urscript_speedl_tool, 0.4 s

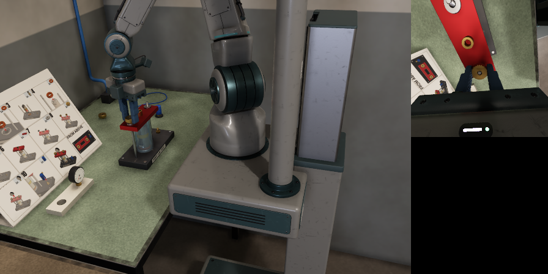R -245 509 1001, -1 100 1, 83 1 -56, 27. Base. Camera 671, -2 50 86, 100 5 0

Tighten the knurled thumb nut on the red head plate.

speedl(in_tool([-0.001, 0.000, 0.000, 0.00, 0.00, 0.01]), a=5)
rq_move(155)
set_base([0.000, 0.000, 0.000])
